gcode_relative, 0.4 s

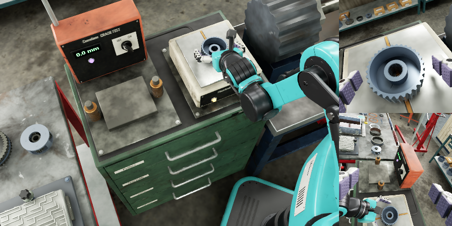R 429 -279 501, 80 36 -48, 45 -89 7, 116. L 502 -318 126, 48 -66 -57, -81 -59 0, 116. Camera 326 383 1007, 22 -42 -88, -92 -38 -5

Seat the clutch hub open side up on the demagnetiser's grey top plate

T2 G91 G1 X-26.1 Y35.8 Z49.8
